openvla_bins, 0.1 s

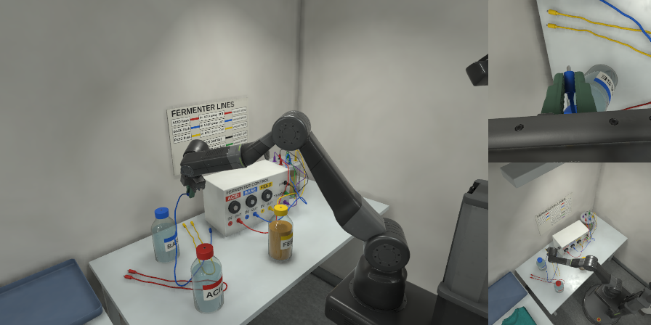R -217 124 1188, -22 71 67, 58 65 -50, 12. Base. Camera 1537, -3 -94 -33

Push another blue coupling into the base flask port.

123 123 123 120 132 139 1 128 128 128
